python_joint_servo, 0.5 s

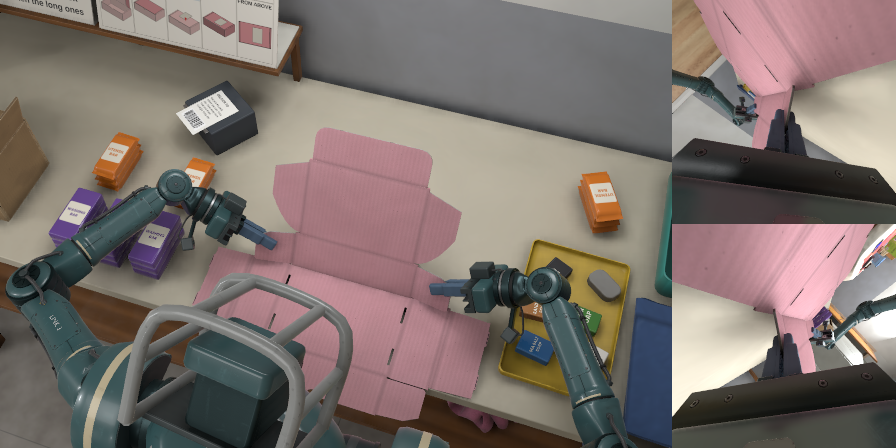R joints 56 57 -58 93 128 -65 -39, 478 -159 68, 1 88 -48, -85 26 47, 2. L joints 59 58 -62 91 132 -66 -42, 479 174 68, 0 -88 -48, 85 25 -47, 2. Torso joints 254. Base. Camera -224 -235 1305, 52 20 -83, 32 -95 -3
right.servo_j([0.978, 0.988, -1.011, 1.623, 2.242, -1.133, -0.675])
right.gripper.move(0.002)
left.servo_j([1.033, 1.019, -1.085, 1.591, 2.307, -1.148, -0.734])
left.gripper.move(0.002)
torso.move(0.254)
base.move(0.000, 0.000, 0.000)

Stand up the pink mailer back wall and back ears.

right.servo_j([0.944, 0.903, -0.908, 1.512, 2.267, -1.330, -1.354])
right.gripper.move(0.000)
left.servo_j([0.985, 0.924, -0.958, 1.472, 2.310, -1.362, -1.397])
left.gripper.move(0.000)
torso.move(0.256)
